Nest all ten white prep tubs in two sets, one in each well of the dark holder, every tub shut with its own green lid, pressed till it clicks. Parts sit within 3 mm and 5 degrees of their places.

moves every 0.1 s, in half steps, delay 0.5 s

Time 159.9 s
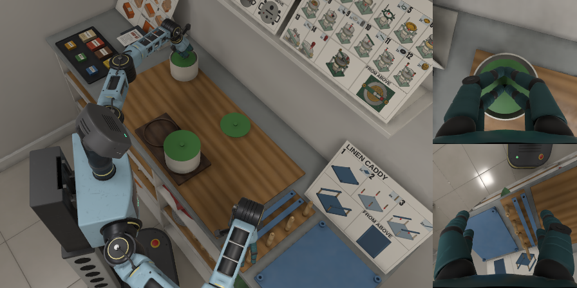C556 R528804363500600500475500597112t519434631i519566631m481566631r481434631e493772298 L472841609524591533580500440000t519504629i519494630m481492631r481508631e416787526

Lt500510502i500490502m500492500r500508500
Lt500508502m500491501r500509501
Lm500495501r500507501
Lr500502500
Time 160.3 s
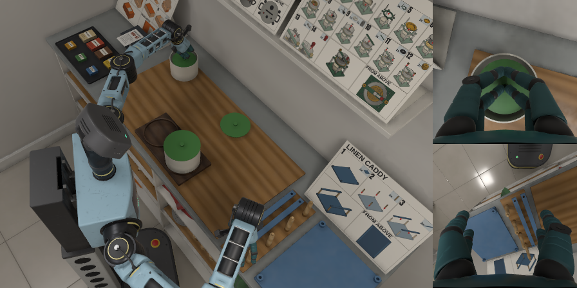C556 R528804363500600500475500597112t519434631i519566631m481566631r481434631e493771298 L473842609524591533580500440000t519504629i519494630m481492631r481508631e417788526

hold
Li500499500r500499500
hold
hold
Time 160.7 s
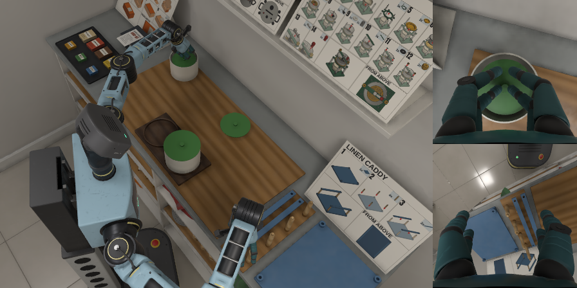C556 R528804363500600500475500597112t519434631i519566631m481566631r481434631e493771298 L472843609524591533580500440011t519514631i519487631m481486631r481514631e417788526

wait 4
L503482490
L510468481
L528462457
L547468433
L563480411
L572490398
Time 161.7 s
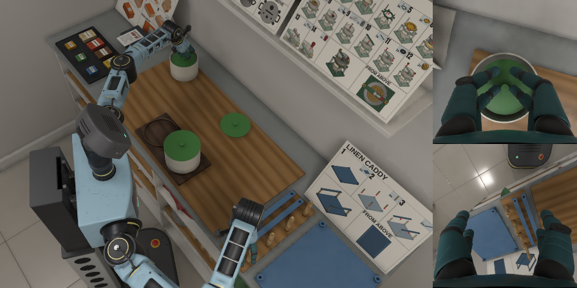C556 R528804363500600500475500597112t519434631i519566631m481566631r481434631e493771298 L472843609524591533580500440015t519515631i519484631m481484631r481516631e417788526

L577502391e498496502
L577510391e510498501
L579514391
L579518391
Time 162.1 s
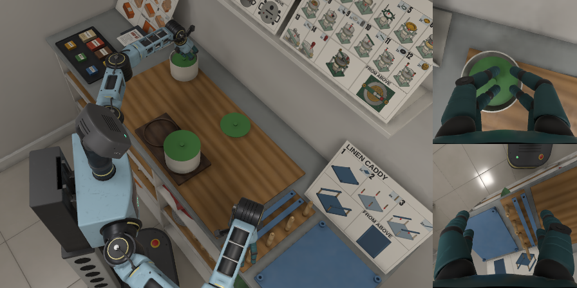C556 R528804363500600500475500597112t519434631i519566631m481566631r481434631e493771298 L478837601524591533580501441015t519515631i519484631m481484631r481516631e413786527

L577520391
L577524391
L577524393
L577526393
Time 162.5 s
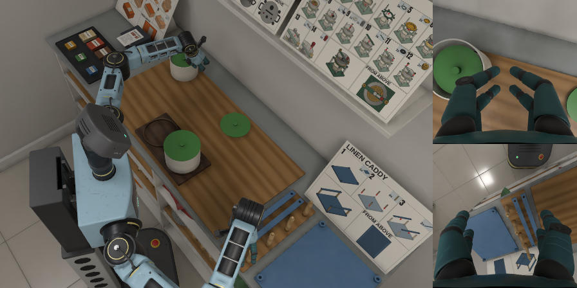C556 R528804363500600500475500597112t519434631i519566631m481566631r481434631e493771298 L491838583524591533580501441015t519515631i519484631m481484631r481516631e411785527

L577526395
L575528394
L576530396
L574532396e578518474
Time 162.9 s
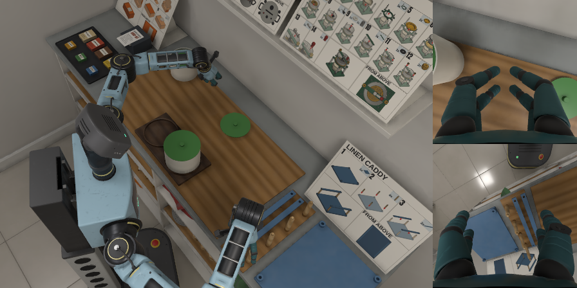C556 R528804363500600500475500597112t519434631i519566631m481566631r481434631e493771298 L505842565524591533580501441015t519515631i519484631m481484631r481516631e417787526

L570536402e575522468
L563536413e571520466
L545536435
L528530459
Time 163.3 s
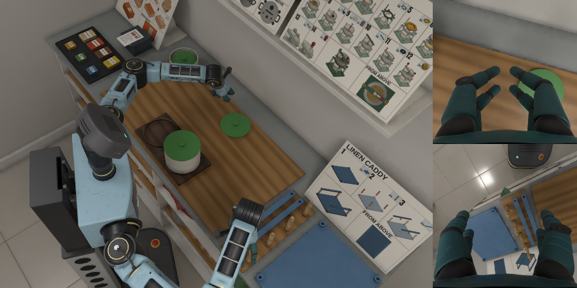C556 R528804363500600500475500597112t519434631i519566631m481566631r481434631e493771298 L519847546524591533580500441015t519515631i519484631m481484631r481516631e428791524

L512518479
L501508492
hold
hold
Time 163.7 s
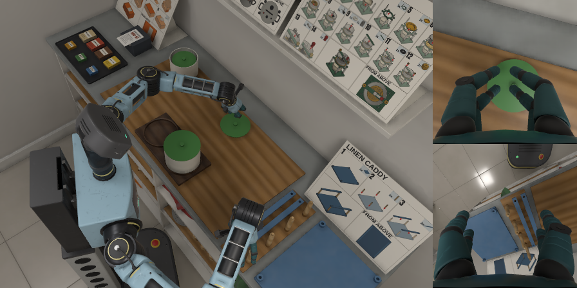C556 R528804362500600500475500597112t519434631i519566631m481566631r481434631e493771298 L531853530524591533580501441015t519515631i519484631m481484631r481516631e441795519

hold
hold
hold
L498500500
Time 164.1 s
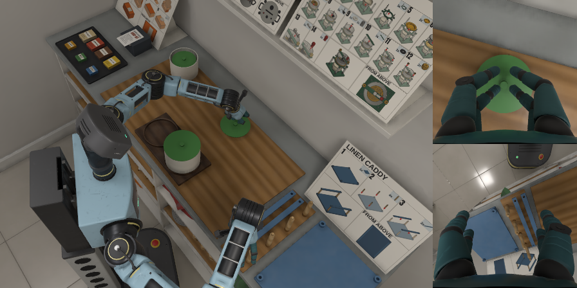C556 R528804362500600500475500597112t519434631i519566631m481566631r481434631e493771298 L534856526524591533580500440015t519515631i519484631m481484631r481516631e445797517

L498500502
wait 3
L498506500
L496514500
L496522500
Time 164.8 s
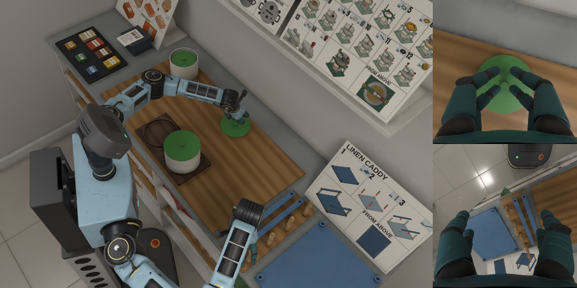C556 R528804362500600500475500597112t519434631i519566631m481566631r481434631e493771298 L534857527524591533580500440015t519515631i519484631m481484631r481516631e445797517

L498522498
L498516498
L498510498
hold
hold
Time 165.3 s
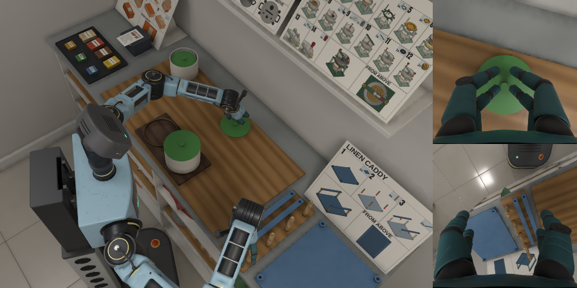C556 R528804362500600500475500597112t519434631i519566631m481566631r481434631e493771298 L534858527524591533580500440015t519515631i519484631m481484631r481516631e445797517

hold
Lt500495500i500506500m500505500r500495500
hold
Lt500495500i500506500r500495500
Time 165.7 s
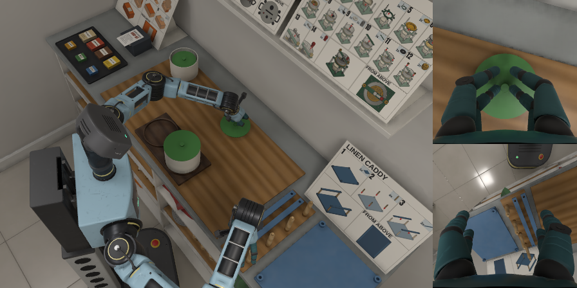C556 R528804362500600500475500597112t519434631i519566631m481566631r481434631e493771298 L534861527524591533580500440015t519515631i519484631m481484631r481516631e445799516

Lt500495500i500506500m500505500r500495500
Lt500495500i500506500m500505500r500495500
L498500500t500495500m500505500r500495500
Lt500496500m500505500r500494500
Lt500496498i500508496m500506497r500493497
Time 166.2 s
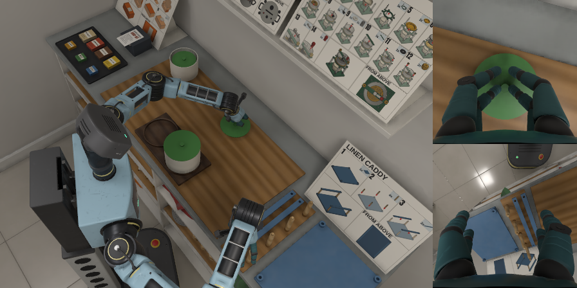C556 R528804362500600500475500597112t519434631i519566631m481566631r481434631e493771298 L534861527524591533580500440008t519512631i519488631m481487631r481513631e445799516

Lt500488493i500520489m500518490r500481490
Lt500480487i500533478m500531479r500469479
L498502500t500475483i500538469m500538470r500462470
Li500538469
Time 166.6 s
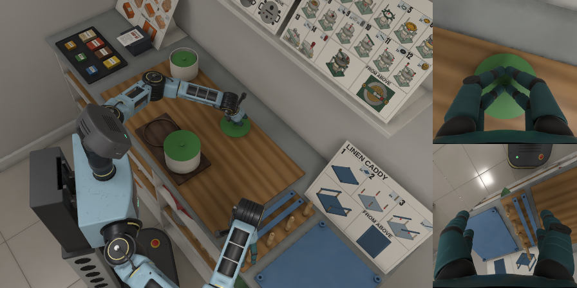C556 R528804362500600500475500597112t519434631i519566631m481566631r481434631e493771298 L534861527524591533580500440000t519507631i519493632m481492631r481509631e445799516

L496494502
L494480505
L484462518
L468448538
L450442562
L440444579
